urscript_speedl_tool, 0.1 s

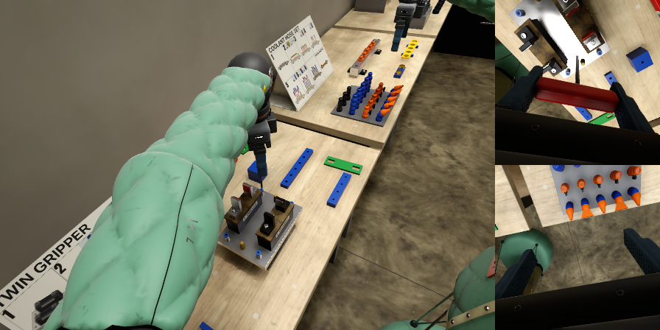R 473 420 980, 0 100 0, 54 0 84, 110. L -23 458 493, 0 100 0, -15 0 99, 83. Base. Camera 738, -7 70 72, 99 11 0

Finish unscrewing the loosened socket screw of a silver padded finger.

speedl(in_tool([0.000, 0.000, 0.000, 0.00, 0.00, 0.00]), a=5) # right
rq_move(0) # right
speedl(in_tool([0.082, 0.064, -0.002, 0.00, 0.03, 0.82]), a=5) # left
rq_move(116) # left
set_base([0.000, 0.000, 0.00])
